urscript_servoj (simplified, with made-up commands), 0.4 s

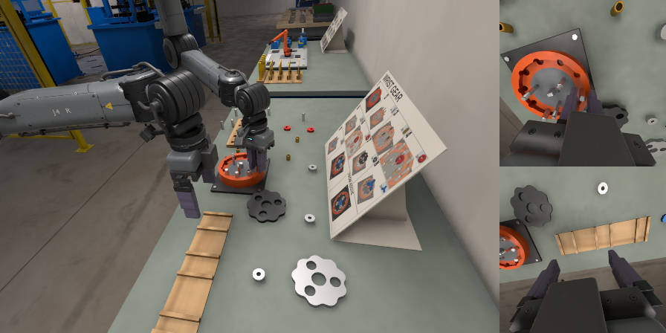R joints -24 13 -15 123 44 -98 -24, 270 -255 157, 0 0 -100, 0 -100 0, 94. L joints 2 -2 -41 81 2 -83 102, 344 -14 55, 0 0 -100, 90 -44 0, 22. Torso joints 680. Base. Camera 465 -614 506, -19 78 -59, 98 18 -7
right: servoj([-0.4231, 0.2328, -0.2624, 2.1391, 0.7668, -1.7109, -0.4250])
right: rq_move(0)
left: servoj([0.0276, -0.0322, -0.7077, 1.4146, 0.0407, -1.4565, 1.7843])
left: rq_move(196)
set_torso([0.680])
set_base([0.000, 0.000, 0.0000])

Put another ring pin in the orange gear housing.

right: servoj([-0.4218, 0.2329, -0.2634, 2.1389, 0.7666, -1.7112, -0.4239])
left: servoj([0.0330, -0.0166, -0.6876, 1.4636, -0.1323, -1.4990, 1.9362])
set_base([0.000, 0.000, -0.0001])
